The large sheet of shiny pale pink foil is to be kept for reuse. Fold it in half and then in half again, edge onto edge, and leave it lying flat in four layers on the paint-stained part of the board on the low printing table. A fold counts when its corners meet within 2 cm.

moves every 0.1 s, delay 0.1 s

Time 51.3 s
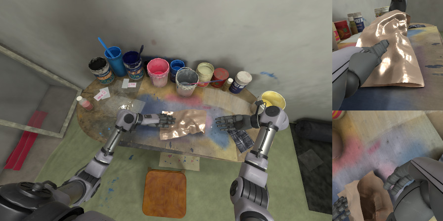C565 R567657309402518494514589543061t515509624i524585625m505585625r486585622l464585610e566631231 L488687306539585465412523458028t556396574i530359600m505346602r480355598l456378585e417650240

R509489479528500493500l500501500
R510490477530500492500
R509493479531500492500
R506496483531500492500l500501500
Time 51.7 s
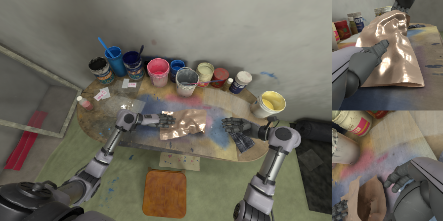C565 R571653301405530503523564574070t515504624i524589625m505589625r485590622l463589609e569640211 L488687306539585465412523458028t556396574i530359600m505346602r480355598l456378585e417650240

R505498485531500492500
R504501487531500492500
R504504488531500492500
R505509491530500492500
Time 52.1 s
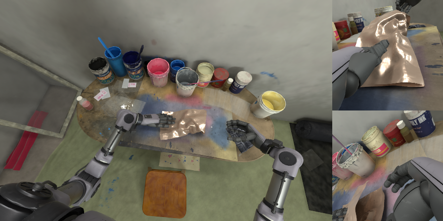C565 R573652295409537518527522594070t515504624i524589625m505589625r485590622l463590609e573643191 L488687306539585465412523458028t556396574i530359600m505346602r480355598l456378585e417650240

R506512493530499491500
R507512497524493487500
R506510500517486482500
R506507504513482479500 Ll501502502
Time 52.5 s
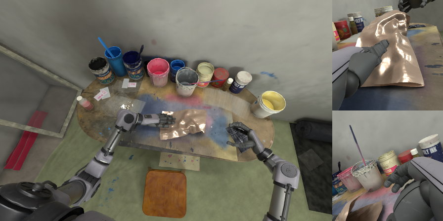C565 R575657293414541529522479595070t515504624i524589625m505589625r485590622l463590609e575642183 L488687306539585465412523458028t556396574i530359600m505346602r480355598l456378585e417650240

R506508504513480478500
R506511504513481478500
R506513503512481478500
R507513503512481478500
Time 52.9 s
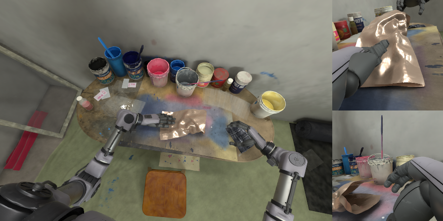C565 R578661294424562517487459590070t515504624i524589625m505589625r485590622l463590609e578640195 L488687306539585465412523458028t556396574i530359600m505346602r480355598l456378585e417650240

R507513503512481478500
R507513503513481478500
R506513503512481478500
R506513502512482479500
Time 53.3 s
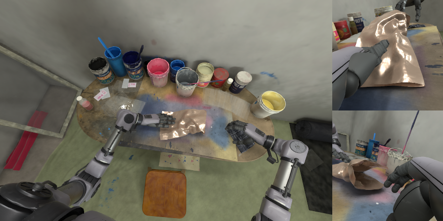C565 R582668295443581512450454573070t515504624i524589625m505589625r485590622l463590609e578637206 L488687306539585465412523458028t556396574i530359600m505346602r480355598l456378585e417650240

R505513502511483480500
R505511501509486483500
R503508501507489487500
R502505501504494493500 Ll500501502
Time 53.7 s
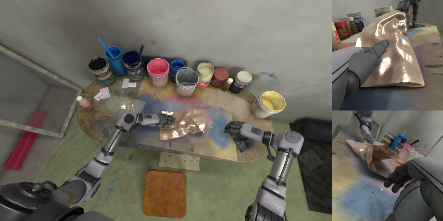C565 R585673296465592515422462550070t515504624i524589625m505589625r485590622l463590609e576636214 L488687306539585465412523458028t556396574i530359600m505346602r480355598l456378585e417650240

R501502500
hold
hold
hold
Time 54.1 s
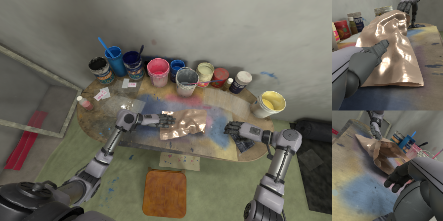C565 R586675296470594516418466545070t515504624i524589625m505589625r485590622l463590609e576635215 L488687306539585465412523458028t556396574i530359600m505346602r480355598l456378585e417650240

hold
Rt505503501i500504500m500501500
Rt530518500i502516497m500511501r500504500
Rt552544488i503532490m500531498r498519498l499505498 Ll501502502
Rt551567469i504541480m500547490r497534492l496519490
Rt520577455i504532481m500546481r495546479l494526483
